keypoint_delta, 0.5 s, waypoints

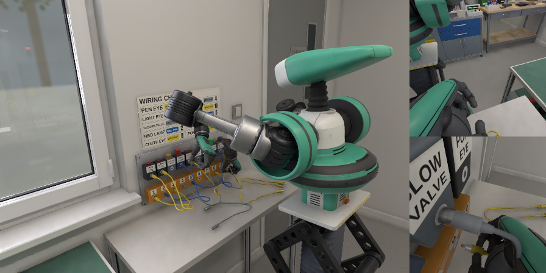R 93 583 1316, -45 87 18, 76 27 59, 2, tips 17 34 106, 19 58 108, 7 44 64, -11 42 57, -22 42 52. L -56 387 929, -45 84 -29, -65 -9 75, 13, tips 18 -27 106, 17 -67 107, 7 -43 74, -10 -40 66, -21 -39 59. Base. Camera 666, -1 27 96, 100 5 0

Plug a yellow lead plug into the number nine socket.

R493499506507504501501502495t501510495i501490495m500500499r500501499l500500499 L500500500503500497497500504t500500500i500500501m500499499r500500500l499499499 B500500500
